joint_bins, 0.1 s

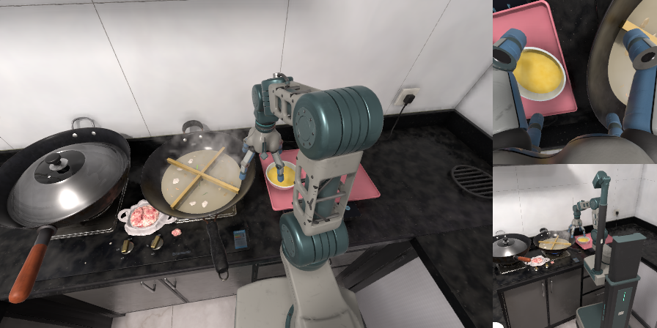R joints -10 -7 5 116 0 60 -25, 532 127 183, 0 0 -100, 73 68 1, 160, tips 0 -90 157, 90 0 158, 0 89 158, -89 0 157. Torso joints 595. Base. Head 2 49. Camera 18 166 757, 66 2 -75, 3 -100 0

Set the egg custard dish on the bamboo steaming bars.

138 128 127 130 125 127 111 253 128 128 128 128 128 128 128 128 128 128 128 128 128 128 128 128 128 128
